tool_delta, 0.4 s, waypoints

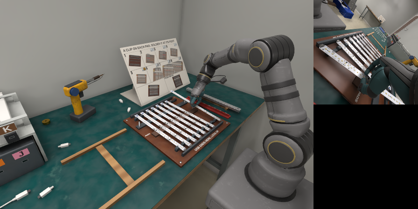R 190 419 678, 0 100 0, -73 0 -69, 5, tips 14 27 90, 15 50 92, 5 38 53. Base. Camera 450, 1 52 85, 100 -2 0

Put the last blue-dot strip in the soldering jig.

R501501501500500500495t501506498i500496498m500500500 B500500500
